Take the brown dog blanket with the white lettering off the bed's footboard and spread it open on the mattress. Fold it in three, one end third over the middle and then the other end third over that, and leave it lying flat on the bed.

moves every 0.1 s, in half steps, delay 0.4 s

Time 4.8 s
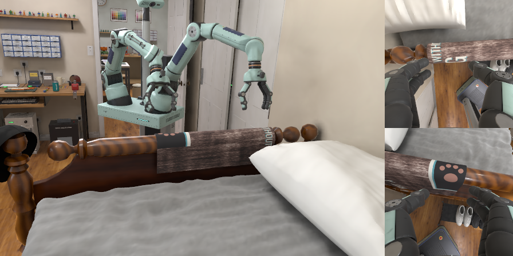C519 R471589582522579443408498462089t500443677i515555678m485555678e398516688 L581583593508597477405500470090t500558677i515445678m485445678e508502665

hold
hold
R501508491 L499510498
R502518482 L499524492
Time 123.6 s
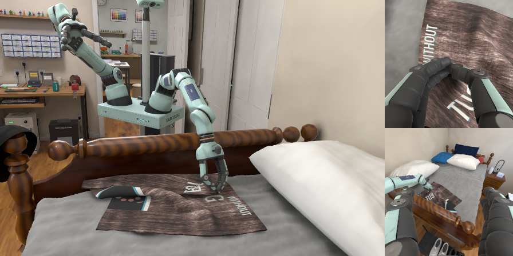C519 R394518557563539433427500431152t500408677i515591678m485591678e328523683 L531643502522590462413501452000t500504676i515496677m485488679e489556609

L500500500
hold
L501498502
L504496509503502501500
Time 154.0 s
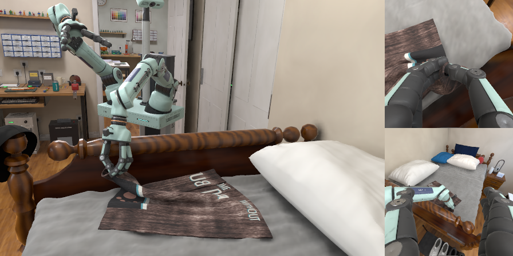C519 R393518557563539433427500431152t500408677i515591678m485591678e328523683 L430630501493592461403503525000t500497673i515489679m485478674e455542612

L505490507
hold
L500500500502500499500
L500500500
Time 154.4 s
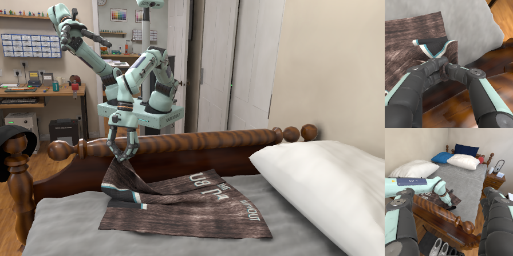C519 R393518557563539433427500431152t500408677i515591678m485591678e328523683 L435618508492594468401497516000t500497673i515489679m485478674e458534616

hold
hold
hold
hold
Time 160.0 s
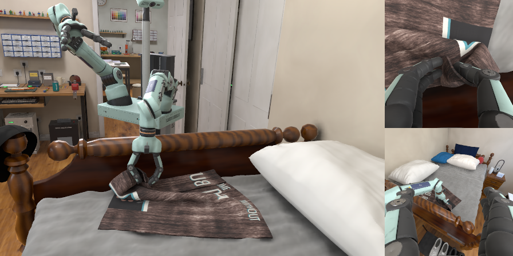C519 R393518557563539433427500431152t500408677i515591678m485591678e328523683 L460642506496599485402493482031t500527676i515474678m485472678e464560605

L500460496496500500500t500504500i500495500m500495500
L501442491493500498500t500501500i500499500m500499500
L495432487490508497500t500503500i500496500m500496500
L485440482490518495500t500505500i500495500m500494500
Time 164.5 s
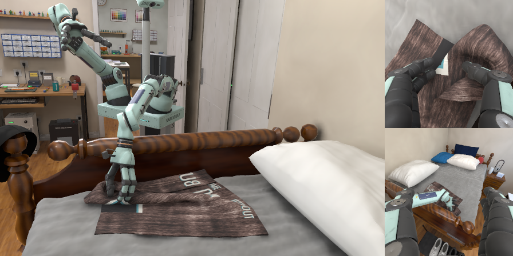C519 R394518557563539433427500431152t500408677i515591678m485591678e328523683 L436650487491589456428525565062t500542676i515457678m485457678e456568604

L475508473482500503500
L484508480485500501500t500505501
L489510487
Lt500505500
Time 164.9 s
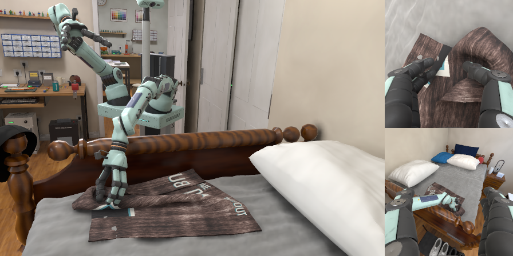C519 R394518557563539433427500431152t500408677i515591678m485591678e328523683 L428649479487580442429534562064t500544677i515457678m485457678e454570603

hold
L497510497t500506500
L497508497
L497498497
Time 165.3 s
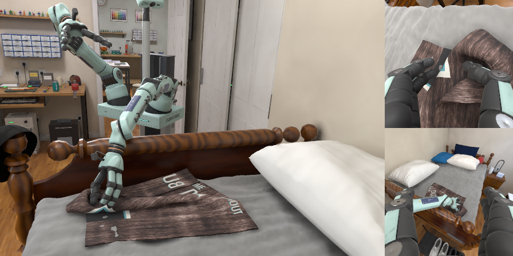C519 R394518557563539433427500431152t500408677i515591678m485591678e328523683 L425648475485574435429538559064t500544677i515457678m485457678e453572603

L497486499t500505501e503488501
R497500499 L500460500500496500500e505472502
L510440503501492502500e504456505
L532442511505484507500t500498500
L553464521511474511500t500496500
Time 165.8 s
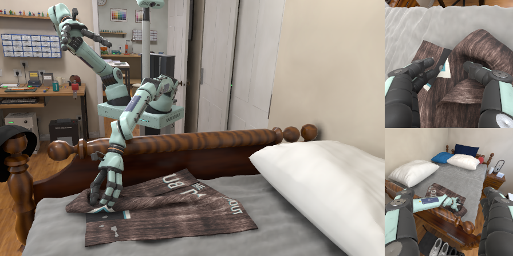C519 R394518557563539433427500431152t500408677i515591678m485591678e328523683 L425648474485574434429538559065t500545676i515457678m485457678e453571603

L564478521514468514500
R500500500 L562484523516468513500
L562484523514468514500
L562484523514470514500
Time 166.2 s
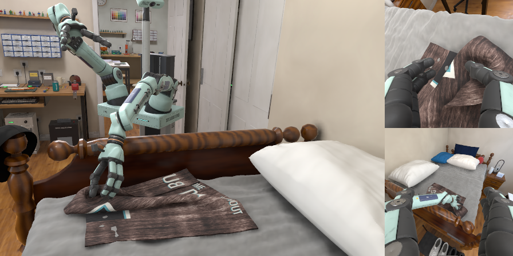C519 R393518557563539433427500431152t500408677i515591678m485591678e328523683 L428639475487575435425536555069t500549677i515457678m485457678e455563605

L564484523513468512500
R502500499 L562484523515468511500
L560484522516470513500
L562484521514470514500
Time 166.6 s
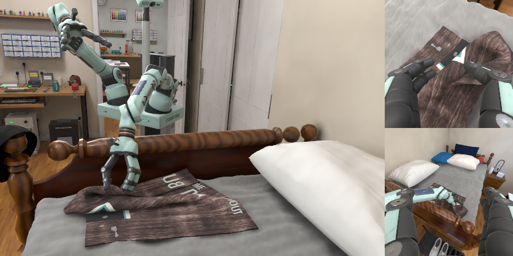C519 R393518557563539433427500431152t500408677i515591678m485591678e328523683 L441635480494580440410522539066t500545677i515457678m485457678e459555606

L564484523513468512500
L564486523513468512500
L572490520511468513500
L582496518509468512500
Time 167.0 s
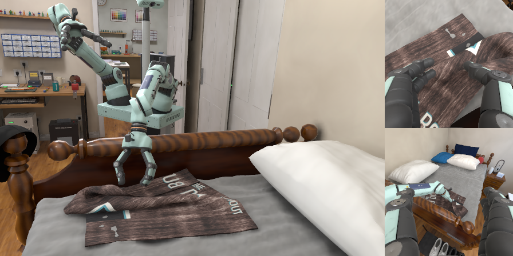C519 R393518557563539433427500431152t500408677i515591678m485591678e328523683 L455631485499585448402510519066t500545677i515457678m485457678e463551608

L594504516506468510500
L600510511501468508500
L604516508498470507500
L603518506496470506500
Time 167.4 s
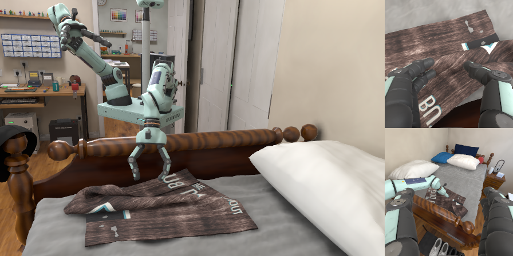C519 R393518557563539433427500431152t500408677i515591678m485591678e328523683 L469629490501590456400499495066t500545677i515457678m485457678e468549608

L603520506495470504500
L603520506495472504500
L603520506496472506500
L600520505496472506500
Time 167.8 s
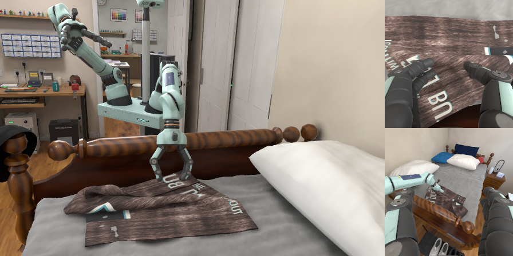C519 R393518557563539433427500431152t500408677i515591678m485591678e328523683 L490631493505591458404493472066t500545677i515457678m485457678e476550609

L586522506495476504500
L568524504496482501500
L541530501498488501500
L524540502
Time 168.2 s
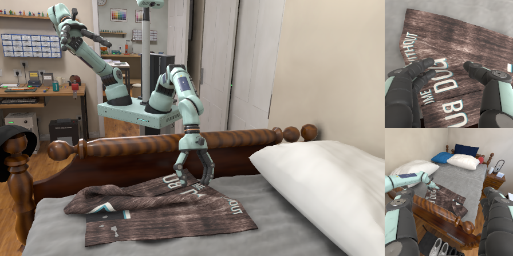C519 R393518557563539433427500431152t500408677i515591678m485591678e328523683 L512635494511590457413487453066t500545677i515457678m485457678e485554609

L508542499498498501500
L503542501
L500534500
L500528500
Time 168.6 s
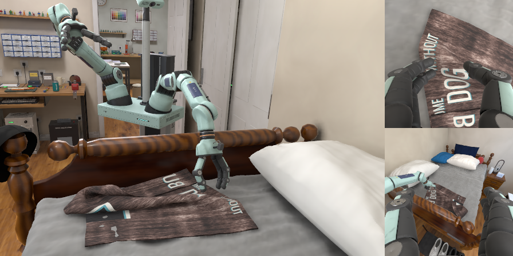C519 R393518557563539433427500431152t500408677i515591678m485591678e328523683 L527640495515589457421484441066t500545677i515457678m485457678e491561608

L508514499499498498500
L519504499497496497500
L536504495492496497500
L551502493488496496500
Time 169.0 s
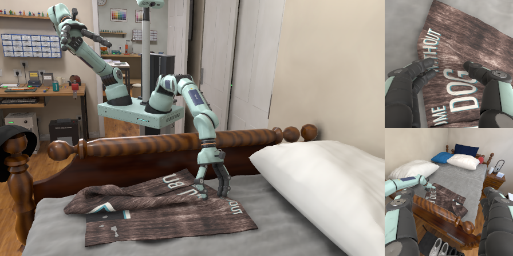C519 R393518557563539433427500431152t500408677i515591678m485591678e328523683 L529649495515589456421484440066t500545677i515457678m485457678e492566607

L560502494488494496500m500496501
L562502495487494494500m500494501
R500500500 L562502494485494495500m500493501
L562502495485494495500m500492501
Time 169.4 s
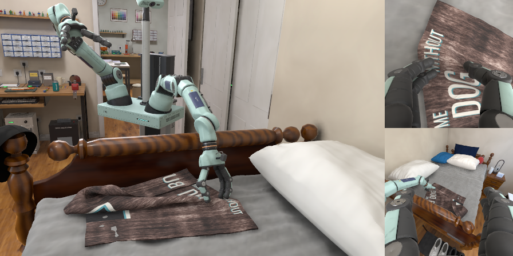C519 R393518557563539433427500431152t500408677i515591678m485591678e328523683 L532650494517587455422484439064t500545677i515457678m485460678e493567607

L562502495485494493500m500491501
L562502495484494491500m500490501
L560502494484494491500m500489501
L562504494484494491500
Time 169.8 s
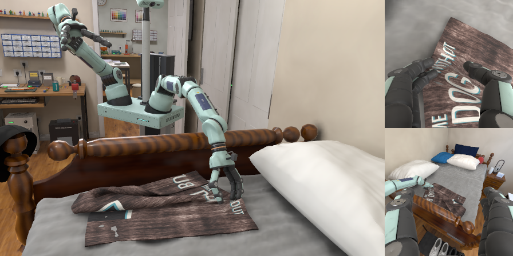C519 R393518557563539433427500431152t500408677i515591678m485591678e328523683 L544650493522582448425480437063t500545677i515457678m485462677e497568609

L561504496485494493500m500490502
L557504498485494493500
L546504497487496494500m500490502
L531506497492498495500
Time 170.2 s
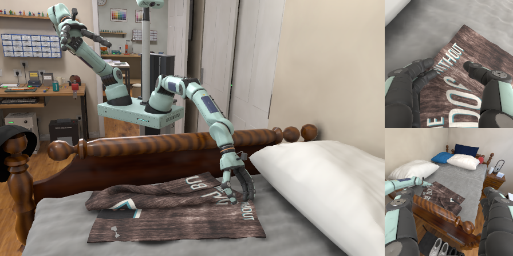C519 R393518557563539433427500431152t500408677i515591678m485591678e328523683 L556649492529575440426477436065t500545677i515457678m485459677e502570610

L519506499
L511506500m500491501
hold
hold
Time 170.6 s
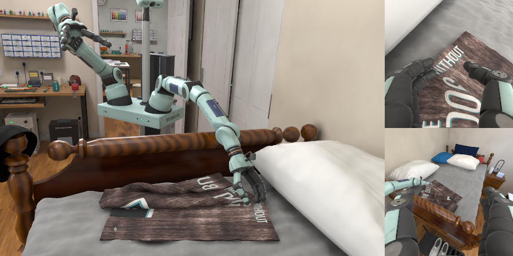C519 R393518557563539433427500431152t500408677i515591678m485591678e328523683 L567649491534568435428474436065t500545677i515457678m485458678e505574611

hold
L501496502
L498482505
L488456509
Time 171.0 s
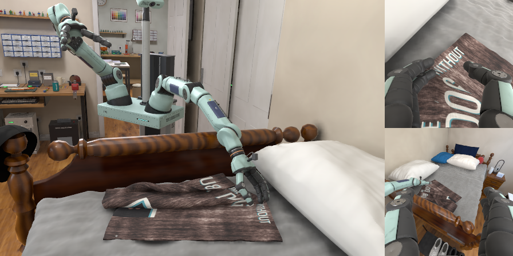C519 R393518557563539433427500431152t500408677i515591678m485591678e328523683 L569649490536566434428474436066t500545677i515457678m485457678e506575611

L475432514500502500500m500499500
L452424525506506500500m500506499
R498500501 L434430536513512499500m500507499
L421436541516516498500m500507499e476392533
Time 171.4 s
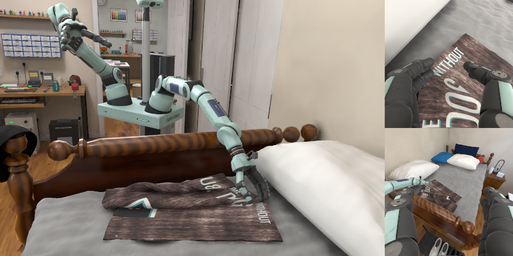C519 R394518556563539433427500431152t500408677i515591678m485591678e328523683 L569647491536566434428475436069t500545677i515457678m485450679e506572611

L418442544518518497500e475402535
L415444545518520497500
L415444545519520499500
L414444544519518499500
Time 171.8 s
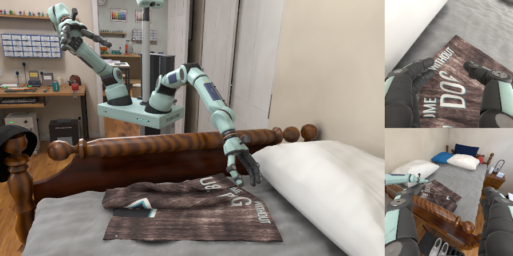C519 R393518556563539433427500431152t500408677i515591678m485591678e328523683 L558632497532569435424478439067t500545677i515457678m485454678e501551615

L416444543518518497500
L416446545518518497500
L415446545519518499500
L416444545519520499500
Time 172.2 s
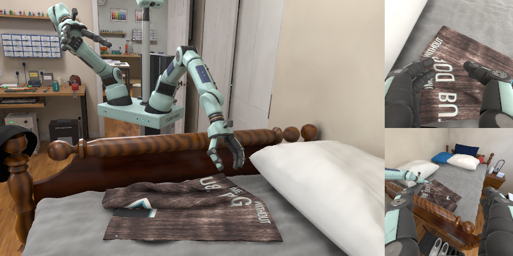C519 R393518557563539433427500431152t500408677i515591678m485591678e328523683 L540620506525576440416486448066t500545677i515457678m485457678e495531623

L418444542518520497500
R498500501 L425450539516516498500
L436458533515514499500
L455472523513510499500
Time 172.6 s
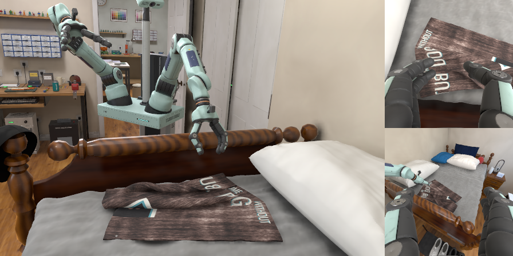C519 R394518557563539433427500431152t500408677i515591678m485591678e328523683 L522609516518582446409493459066t500545677i515457678m485457678e488518631

L471482513508506499500
L487492505
hold
L500500500
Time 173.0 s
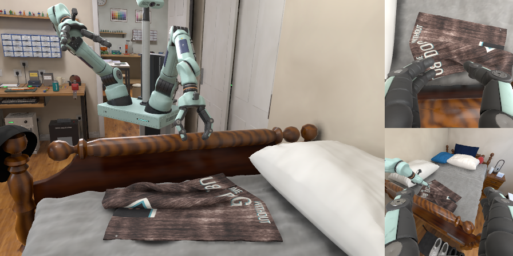C519 R393518557563539433427500431152t500408677i515591678m485591678e328523683 L507599524514587453405499469066t500545677i515457678m485457678e484509639

hold
hold
L492504497502504499500
L483512489501510497500
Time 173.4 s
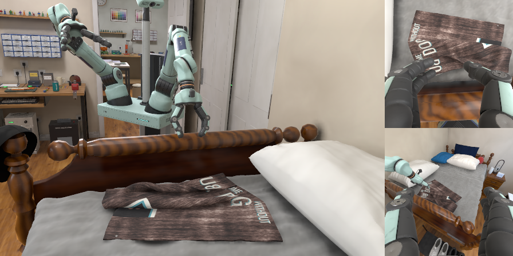C519 R393518557563539433427500431152t500408677i515591678m485591678e328523683 L504597525514588455404500471066t500545677i515457678m485457678e483508640

L465526477500516496500
R500500500 L451538467502524493500
L438548461503530490500
L432552455503536490500
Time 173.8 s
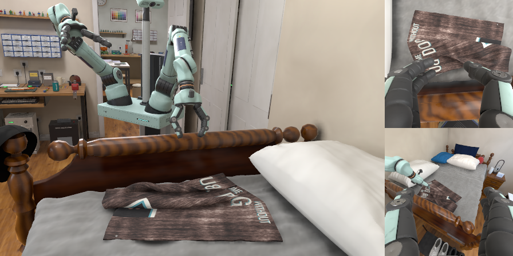C519 R393518557563539433427500431152t500408677i515591678m485591678e328523683 L503598524513589455404500473066t500545677i515457678m485457678e483508639

L428554452503538490500
L428554452503536490500
L426556453503536490500
L426556453503538490500
